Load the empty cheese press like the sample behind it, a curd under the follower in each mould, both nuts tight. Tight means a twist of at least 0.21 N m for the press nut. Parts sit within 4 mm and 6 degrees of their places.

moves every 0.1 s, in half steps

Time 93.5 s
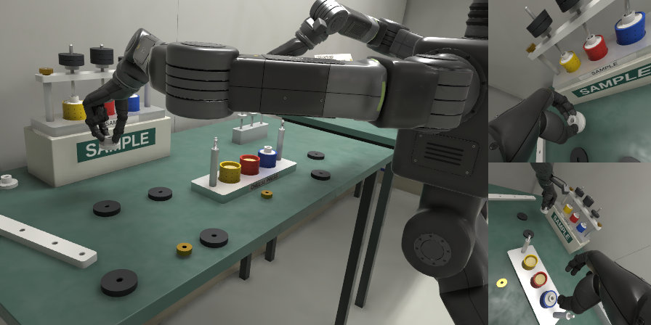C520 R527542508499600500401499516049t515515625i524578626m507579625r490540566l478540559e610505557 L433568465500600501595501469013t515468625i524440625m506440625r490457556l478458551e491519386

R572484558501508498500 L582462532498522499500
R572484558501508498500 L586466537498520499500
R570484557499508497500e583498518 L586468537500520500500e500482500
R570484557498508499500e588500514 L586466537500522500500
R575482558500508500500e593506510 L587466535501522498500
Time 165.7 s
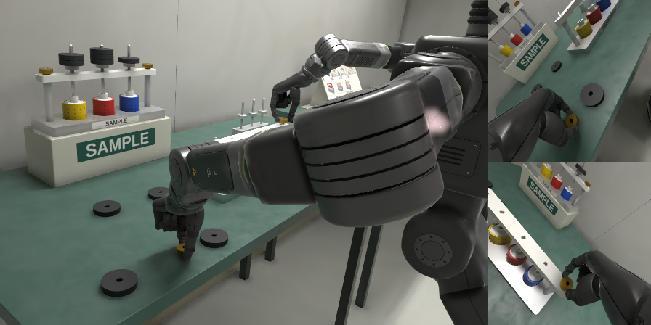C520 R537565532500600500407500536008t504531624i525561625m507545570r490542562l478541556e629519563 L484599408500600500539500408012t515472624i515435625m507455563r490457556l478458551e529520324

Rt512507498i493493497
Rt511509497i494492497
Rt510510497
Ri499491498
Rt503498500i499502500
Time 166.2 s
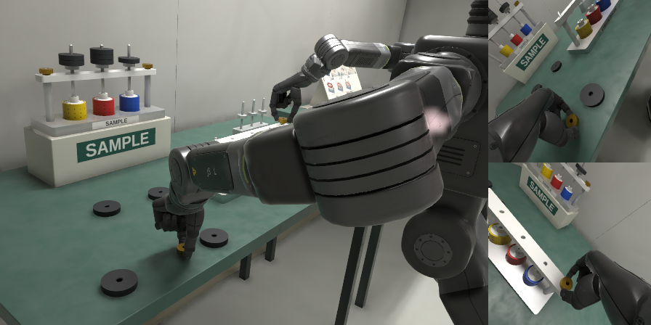C520 R537565532500600500407500536012t515528624i515564625m507545570r490542562l478541556e629519563 L484599408500600500539500408012t515472624i515435625m507455563r490457556l478458551e529520324

Rt502495500i499505500
Rt499496500i500504500
Rt493498500i506502500
Rt486503500i513497500
Rt484507500i516493500
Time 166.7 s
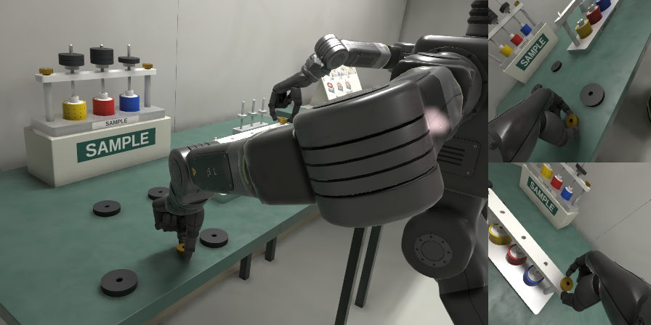C520 R537565531500600500407500536018t509524624i521568625m507545570r490542562l478541556e629519563 L484599408500600500539500408012t515472624i515435625m507455563r490457556l478458551e529520323

Rt489509500i511492500
Rt497509500i502492499
Rt505510499i496490498
Rt508510499i493490497
Rt509507499i495493498
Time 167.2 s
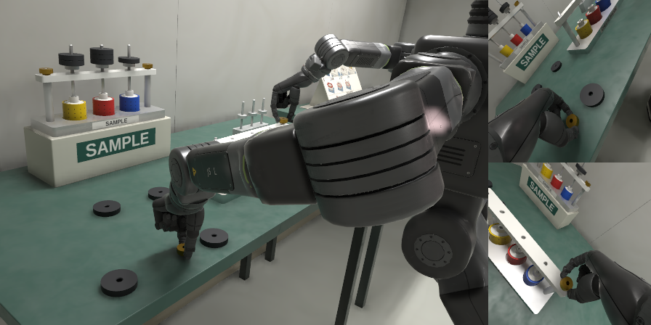C520 R537565532500600500407500536003t500534624i529558625m507545570r490542562l478541556e629519563 L484599408500600500539500408012t515472624i515435625m507455563r490457556l478458551e529520324

Rt509506500i495494498
Rt510505499
Rt511506498i494495497
Rt512506498i493495497
Rt512507498i492494497
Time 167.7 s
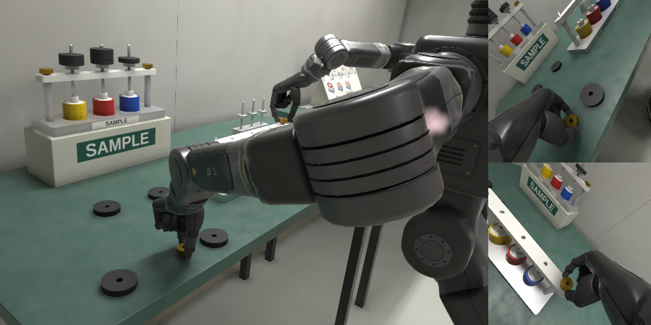C520 R537565532500600500407500536008t504530624i525561625m507545570r490542562l478541556e629519563 L484599408500600500539500408012t515472624i515435625m507455563r490457556l478458551e529520324

Rt511509498i493493498
Rt510510497
Rt509511497
Rt504499500i498501500
Rt502496500i498504500
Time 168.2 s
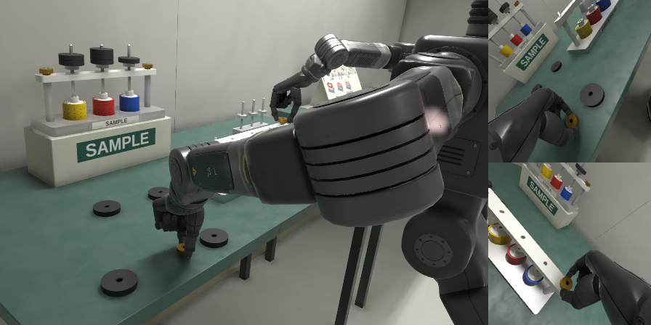C520 R537565532500600500407500536013t515527624i516565626m507545570r490542562l478541556e629519563 L484599408500600500539500408012t515472624i515435625m507455563r490457556l478458551e529520324

Rt501496500
R502500501t496497499i504503499
Rt489501500i511499500
Rt484506500i515495500
Rt485508500i513492500
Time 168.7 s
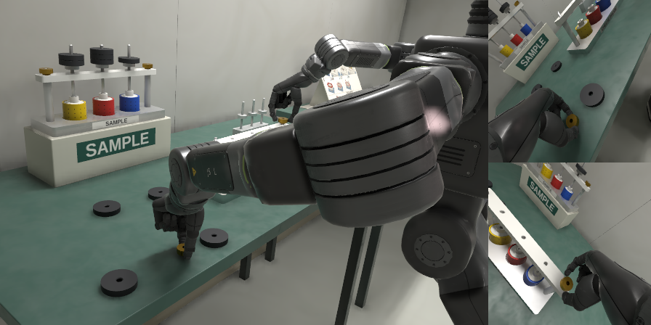C520 R537565532500600500407500536016t506525625i525567626m507545570r490542562l478541556e629519563 L484599408500600500539500408012t515472624i515435625m507455563r490457556l478458551e529520323

Rt494509500i506492499
Rt502510499i498491498
Rt508511499i494490497
Rt509507500i494492498
Rt509506500i495494498
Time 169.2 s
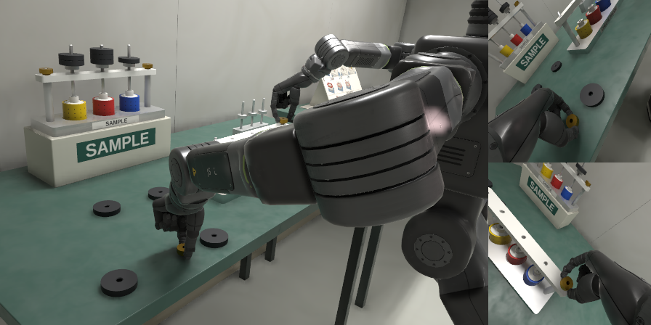C520 R537565532500600500407500536003t500534624i529558625m507545570r490542562l478541556e629519563 L484599408500600500539500408012t515472624i515435625m507455563r490457556l478458551e529520324

Rt510505499i495494498
Rt510506499i494494498
Rt511506498i493494497
Rt511507498i493494497
Rt512508497i494493497
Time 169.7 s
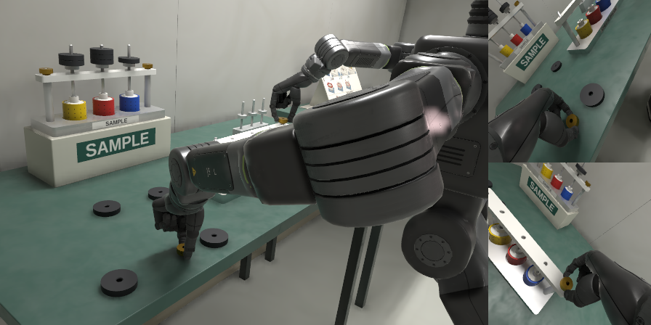C520 R537565532500600500407500536010t507529625i522563625m507545570r490542562l478541556e629519563 L484599408500600500539500408012t515472624i515435625m507455563r490457556l478458551e529520323

Rt511509497i495492497
Rt509510497
Rt504500500i497500500
Rt502498500i498503500
Rt502496500i499504500
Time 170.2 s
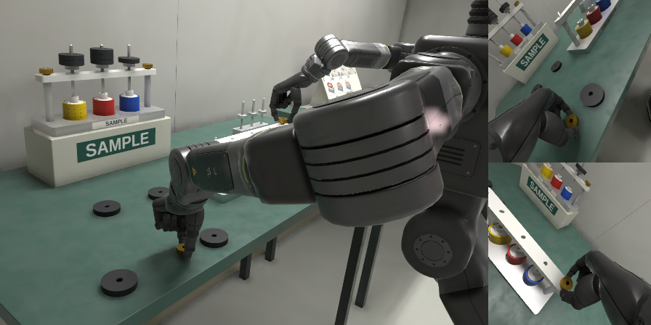C520 R537565532500600500407500536015t515526625i515566625m507545570r490542562l478541556e629519563 L484599408500600500539500408012t515472624i515435625m507455563r490457556l478458551e529520324

Rt499497500i501503500
Rt492499500i508501500
Rt485504500i514496500
Rt484508500i515493500
Rt490509499i509492499
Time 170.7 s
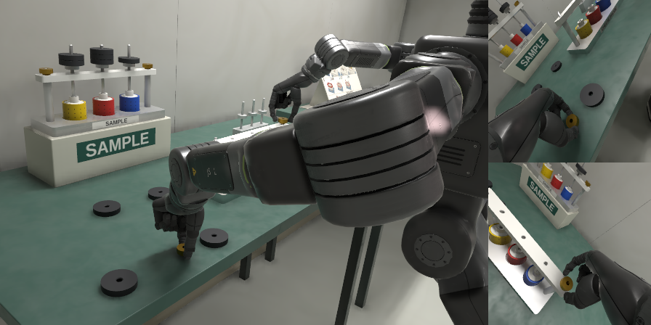C520 R537565532500600500407500536013t502527625i529565626m507545570r490542562l478541556e629519563 L484599408500600500539500408012t515472624i515435625m507455563r490457556l478458551e529520323

Rt499509500i501491499
Rt506510499i495490498
Rt508510499i493490498
Rt509506500i495494498
Rt510505500i495494498
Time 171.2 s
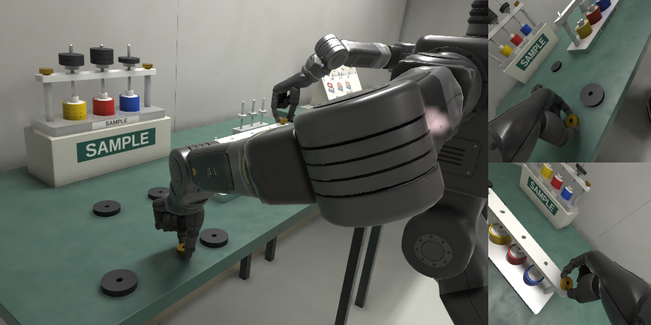C520 R537565531500600500407500536003t500534624i529558625m507545570r490542562l478541556e629519563 L484599408500600500539500408012t515472624i515435625m507455563r490457556l478458551e529520323

Rt511505499i495494497
Rt511506498i493494497
Rt512507498i493494497
Rt512508498i493493497
Rt511509497i494492497
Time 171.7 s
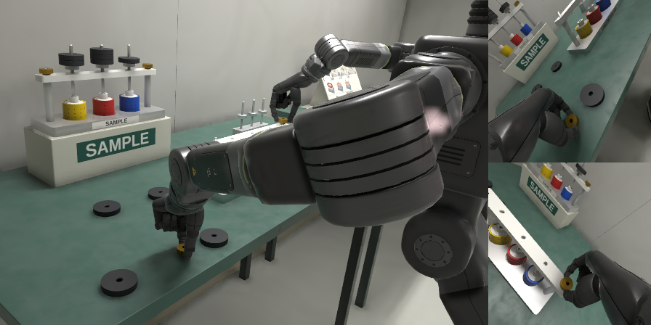C520 R537565532500600500407500536011t508528625i521563626m507545570r490542562l478541556e629519563 L484599408500600500539500408012t515472624i515435625m507455563r490457556l478458551e529520324

Rt510510497
Ri498490497
Rt503499500i498501500
Rt502496500i498505500
Rt500496500
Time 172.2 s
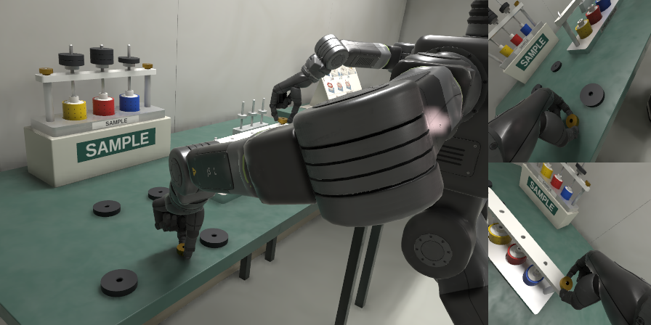C520 R537565532500600500407500536015t516526625i515566626m507545570r490542562l478541556e629519563 L484599408500600500539500408012t515472624i515435625m507455563r490457556l478458551e529520324

Rt495498500i505502500
Rt487502500i512498500
Rt484506500i516494500
Rt487509499i512492499
Rt495509499i504492499
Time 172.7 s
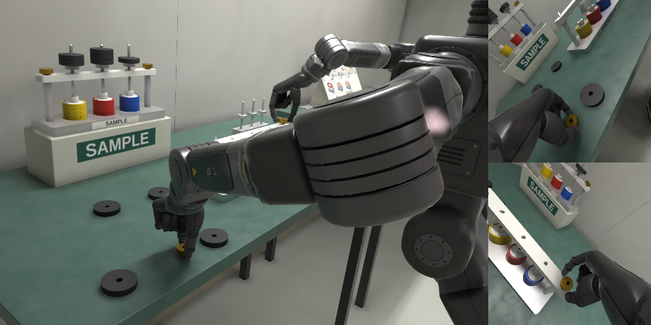C520 R537565532500600500407500536011t500528625i531563625m507545570r490542562l478541556e629519563 L484599408500600500539500408012t515472624i515435625m507455563r490457556l478458551e529520323

Rt504510499i497491498
Rt508510500i494490498
Rt509506500
Rt509506500i495494498
Rt510505499i495494497
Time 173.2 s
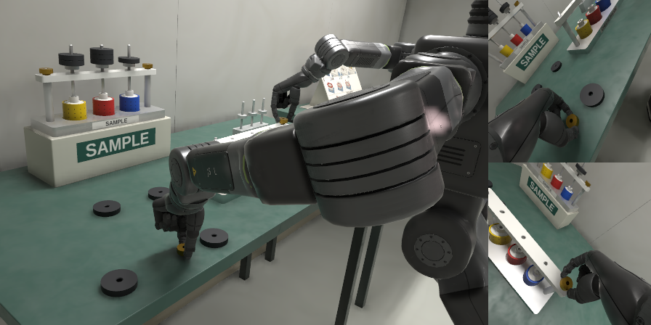C520 R537565532500600500407500536003t500533624i529558625m507545570r490542562l478541556e629519563 L484599408500600500539500408012t515472624i515435625m507455563r490457556l478458551e529520324

Rt511505499i494494497
Rt511506498i493494497
Rt512507498i493494497
Rt512508497i493493497
Rt511509497i494492497
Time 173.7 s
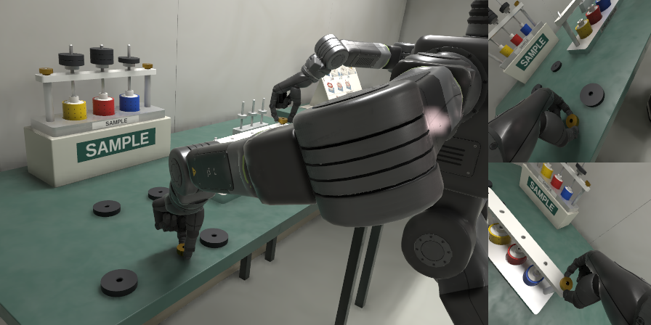C520 R537565532500600500407500536012t509528624i520564625m507545570r490542562l478541556e629519563 L484599408500600500539500408012t515472624i515435625m507455563r490457556l478458551e529520324

Rt509510497
Rt504500500i497500500
Rt502497500i499503500
Rt501496500i499504500
Rt497497500i502503500
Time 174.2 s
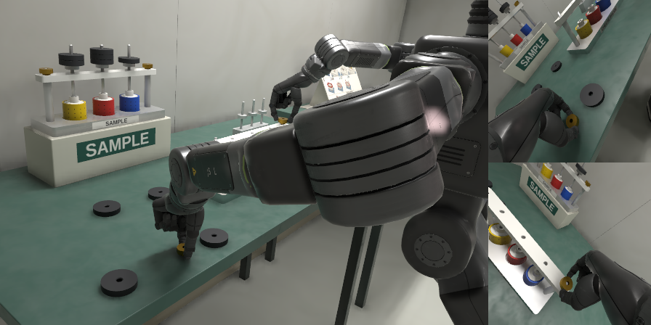C520 R537565532500600500407500536017t516525624i515567625m507545570r490542562l478541556e629519563 L484599408500600500539500408012t515472624i515435625m507455563r490457556l478458551e529520324

Rt490500500i509500500
Rt485505500i515496500
Rt485508500i515493500
Rt492509500i508492500
Rt501509500i500491499
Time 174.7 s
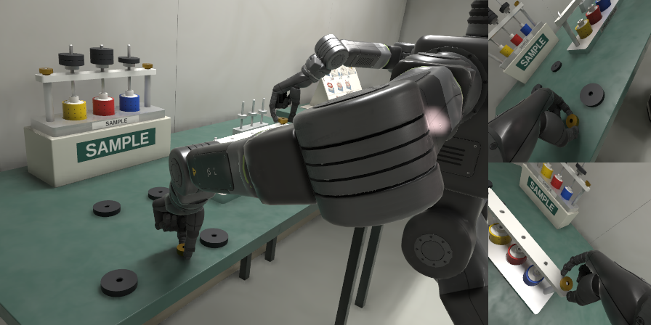C520 R537565532500600500407500536009t498530625i532562625m507545570r490542562l478541556e629519563 L484599408500600500539500408012t515472624i515435625m507455563r490457556l478458551e529520323

Rt507510499i494489498
Rt508510499i493490497
Rt509506500i495494498
Rt509505500
Rt510505499i495494497
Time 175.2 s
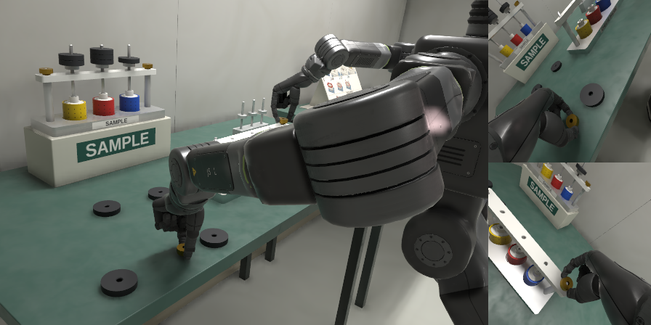C520 R537565532500600500407500536004t501533625i528559625m507545570r490542562l478541556e629519563 L484599408500600500539500408012t515472624i515435625m507455563r490457556l478458551e529520323

Rt510506498i494494497
Rt511506498i494494497
Rt511507498i494493497
Rt510508498i495493497
Rt509509498i495492497
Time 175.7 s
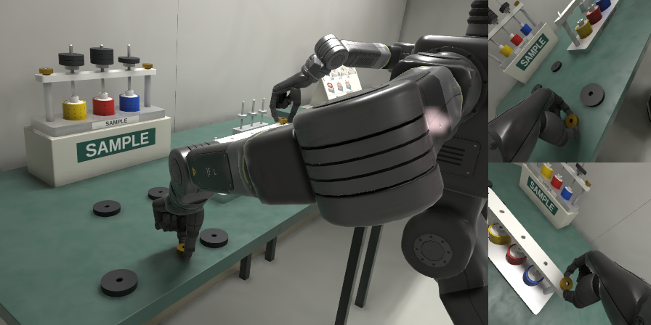C520 R537565532500600500407500536011t509528625i521563625m507545570r490542562l478541556e629519563 L484599408500600500539500408012t515472624i515435625m507455563r490457556l478458551e529520324

hold
Rt501498500i499502500
Rt500495500i501505500
Rt498496500i502504500
Rt494499500i506501500
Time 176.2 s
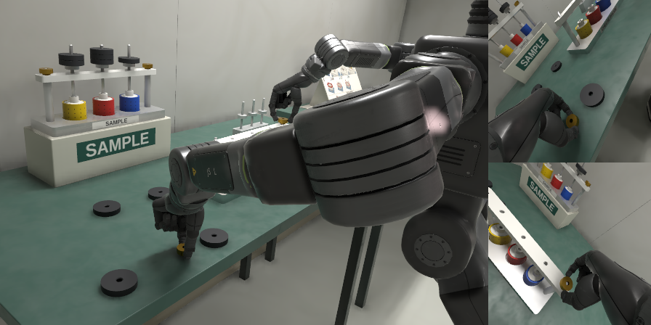C520 R537565532500600500407500536018t511524625i519568625m507545570r490542562l478541556e629519563 L484599408500600500539500408012t515472624i515435625m507455563r490457556l478458551e529520324

Rt489504500i510496500
Rt488507500i512493500
Rt492508499i508493499
Rt499508499i501493499
Rt505510499i495491498
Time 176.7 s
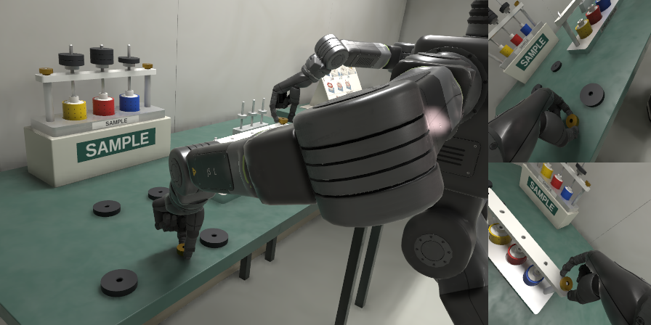C520 R537565532500600500407500536007t498531624i532561625m507545570r490542562l478541556e629519563 L484599408500600500539500408012t515472624i515435625m507455563r490457556l478458551e529520324

Rt508510499i493490498
Rt509506500i495493498
hold
hold
Rt508506500
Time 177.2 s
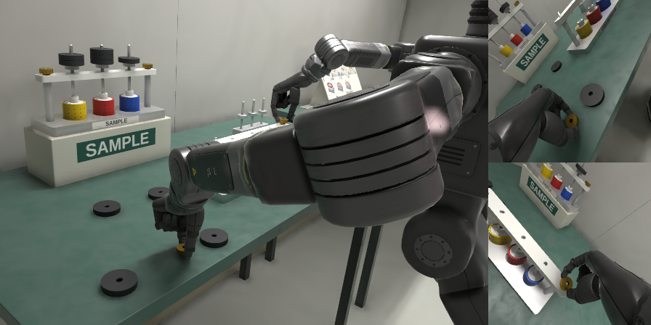C520 R537565532500600500407500536004t501533624i528559625m507545570r490542562l478541556e629519563 L484599408500600500539500408012t515472624i515435625m507455563r490457556l478458551e529520324

Ri496493498
R502500501
Rt508506499
Ri496493497
Rt508506499
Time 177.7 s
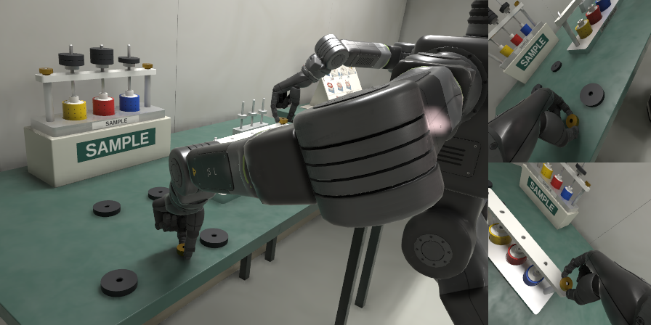C520 R537565532500600500407500536006t502532624i527560626m507545570r490542562l478541556e629519563 L484599408500600500539500408012t515472624i515435625m507455563r490457556l478458551e529520324

Rt505508499i497493497
Rt501503500i500498499
Rt498498500i504503500
Rt499497500i503504500
Rt502495500i498505500
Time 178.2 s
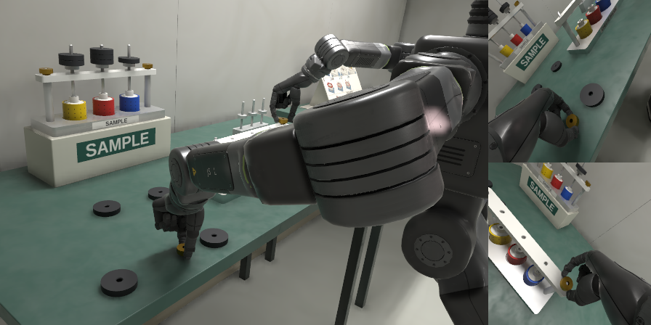C520 R537565532500600500407500536008t501531624i529562625m507545570r490542562l478541556e629519563 L484599408500600500539500408012t515472624i515435625m507455563r490457556l478458551e529520324

Rt508494500i492506500
Rt512494500i488505500
Rt501500500i499500500
Rt500501500i500500501m500499501
Rt505499500i496501500m500499504r500500502l501499503
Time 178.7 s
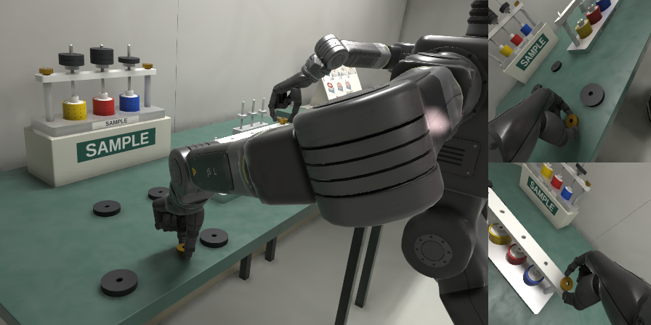C520 R537565532500600500407500536017t508525624i522568625m507545570r490542562l478541556e629519563 L484599408500600500539500408012t515472624i515435625m507455563r490457556l478458551e529520324

Ri493502500
Rt506507500i494499500m500499503r500498503l501499503
Rt502506500i498496500
Rt501506500i500494500
Rt500500499i500493500
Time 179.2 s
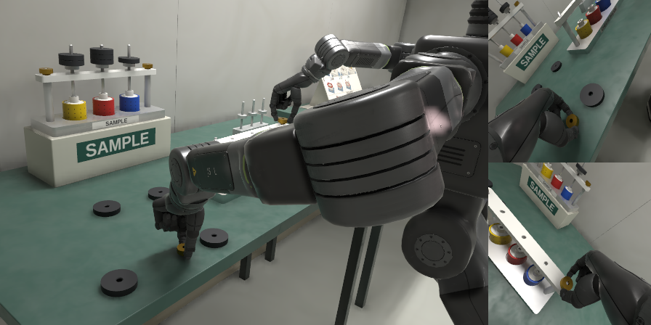C520 R537565531500600500407500536013t515527625i515567626m507543574r490540566l479539560e629519563 L484599408500600500539500408012t515472624i515435625m507455563r490457556l478458551e529520324

Rt500504499i500496499
Rt501509498i501492498m500500498r500500499l500500498
Rt501512497i501491497m500500497r500500497
Rm500500497l500500497
Rm500500497r500500497
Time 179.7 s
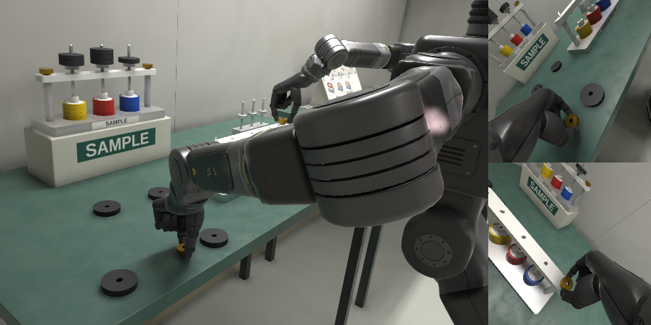C520 R537565532500600500407500536012t515528624i515565626m507543571r490540563l479539557e629519563 L484599408500600500539500408012t515472624i515435625m507455563r490457556l478458551e529520324

Rt501510498m500500497r500500497l501500498
Rm500500497l501501498
Rm500500497r500500497l501501498
Rm500500497l500500498
Rm500500497r500501497l500500498
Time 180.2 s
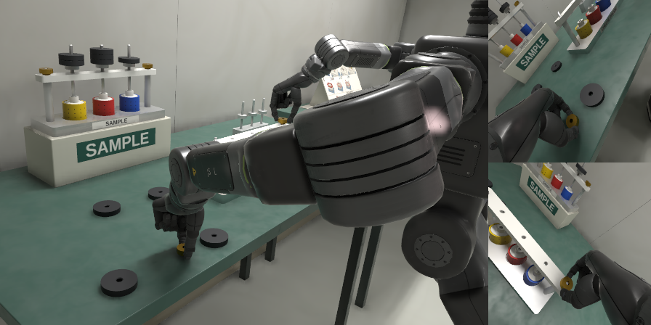C520 R537565532500600500407500536012t515528625i515565626m507544567r490540559l479540554e629519563 L484599408500600500539500408012t515472624i515435625m507455563r490457556l478458551e529520324

hold
Rm500501497r500501498l500501498
hold
hold
Rr499501499l500501499
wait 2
Rt501508498i501493498m500500501r500500501l500500501
Rt500498500i500502500m500500502r500499502l500499502
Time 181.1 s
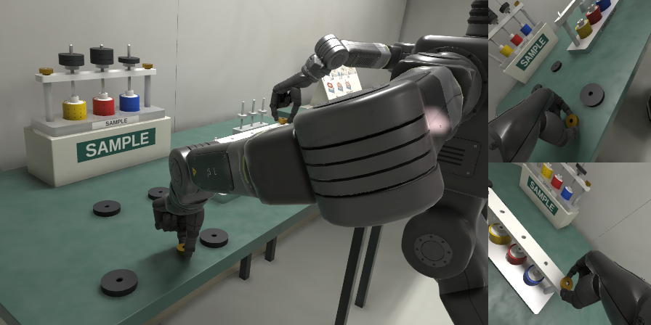C520 R537565532500600500407500536012t515528625i515565626m507545563r490542556l478542551e629519563 L484599408500600500539500408012t515472624i515435625m507455563r490457556l478458551e529520324

Rt499495500i500505500m500500503r500499503
Rt495496500i505504500l501499502
Rt489500500i511500500m500500502r500500502
Rt485506500i514495500m500500502r500500502l501500502
Rt487508500i512492500
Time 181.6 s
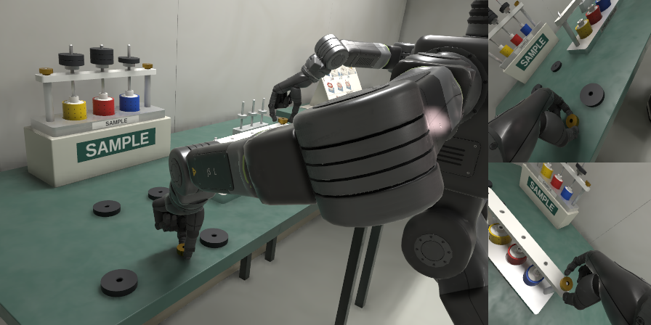C520 R537565532500600500407500536016t504525625i526568626m507545567r490541560l479541554e629519563 L484599408500600500539500408012t515472624i515435625m507455563r490457556l478458551e529520324

Rt494509500i505492500m500500502
Rt503510500i498491499r500500501
Rt508511499i494489497l500500501
Rt510507500i495492498
Ri496494498r500500501
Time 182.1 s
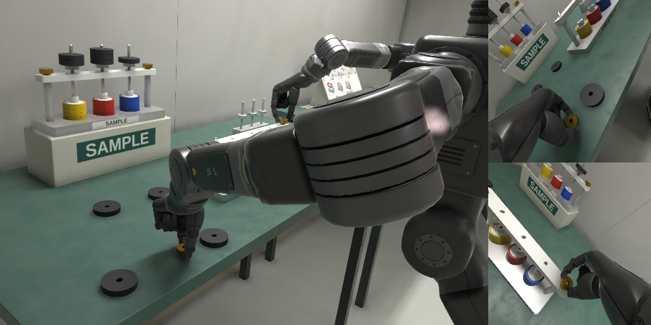C520 R537565532500600500407500536002t499535625i529559625m507545569r490541561l479541556e629519563 L484599408500600500539500408012t515472624i515435625m507455563r490457556l478458551e529520324

Rt509505500i495494498m500500501
Rt510505499i495494498
Rt511506498i494494497
Rt511506498i493494497
R502500501t511507498i493493497
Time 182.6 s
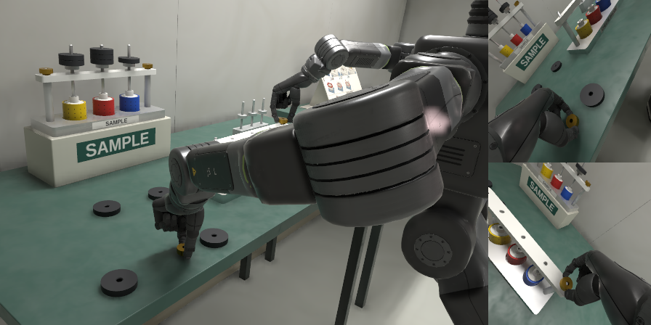C520 R537565532500600500407500536009t506530625i523563626m507545569r490541562l479541556e629519563 L484599408500600500539500408012t515472624i515435625m507455563r490457556l478458551e529520324

Rt511508497i494492497
Ri496492497
Rt504500500i496501500
Rt502497500i498503500
Rt501496500i499505500
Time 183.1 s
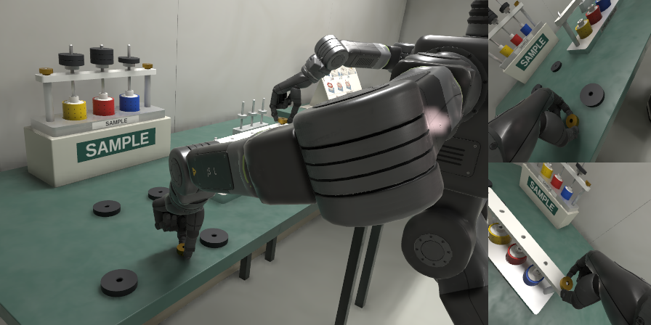C520 R537565532500600500407500536014t513526625i515566626m507545570r490541562l479541556e629519563 L484599408500600500539500408012t515472624i515435625m507455563r490457556l478458551e529520324

Rt499497500i503504500
Rt492500500i509501500
Rt486504500i513496500
Rt485508500i514493500
Rt491508500i508492500
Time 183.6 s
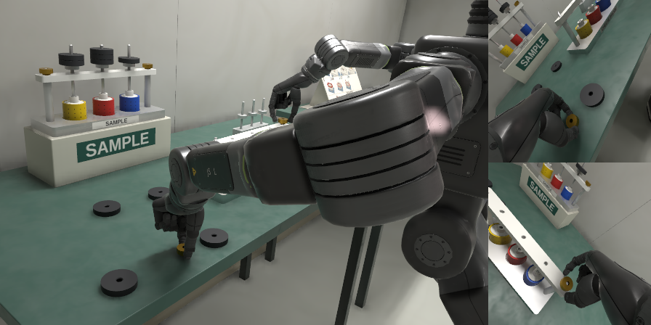C520 R537565532500600500407500536013t501527625i528566626m507545570r490541562l479541556e629519563 L484599408500600500539500408012t515472624i515435625m507455563r490457556l478458551e529520323

Rt500509500i501491499
Rt507511499i495490498
Rt509510499i494490497
Rt509506500i495493498
Rt509505500i495494498
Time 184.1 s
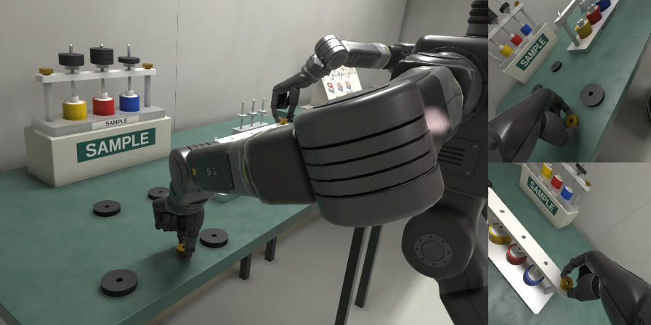C520 R537565532500600500407500536003t500534625i529559626m507545570r490541562l479541556e629519563 L484599408500600500539500408012t515472624i515435625m507455563r490457556l478458551e529520324

Rt510505500i495494498
Rt510506499i494494498
Rt511506498i493494497
Rt512507498i493494497
Rt512508497i494493497
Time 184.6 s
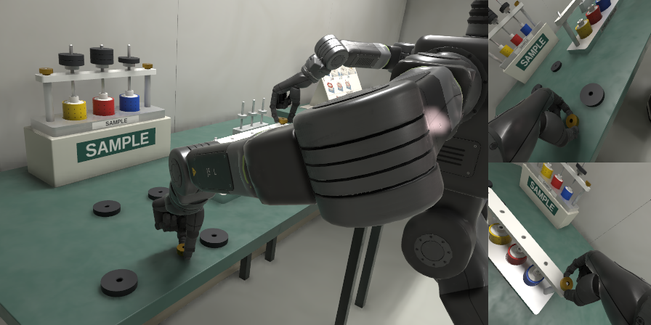C520 R537565532500600500407500536009t506530625i522563626m507545570r490541562l479541556e629519563 L484599408500600500539500408012t515472624i515435625m507455563r490457556l478458551e529520323

Ri495492497
Rt508510497
Rt503499500i498502500
Rt501496500i500505500
Rt499496500i501505500
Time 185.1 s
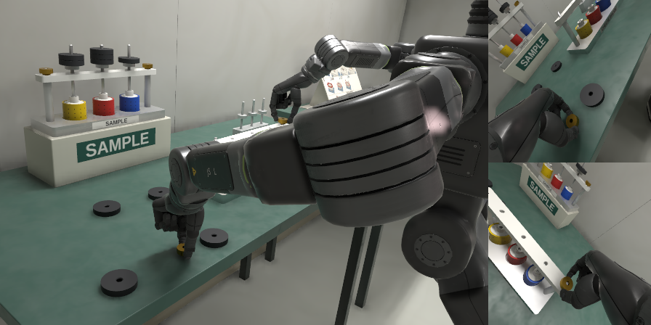C520 R537565532500600500407500536015t514526625i515567626m507545570r490541562l479541556e629519563 L484599408500600500539500408012t515472624i515435625m507455563r490457556l478458551e529520324

Rt494498500i506502500
Rt488502500i511498500
Rt485506500i514494500
Rt489509500i511492500
Rt496509499i504492499
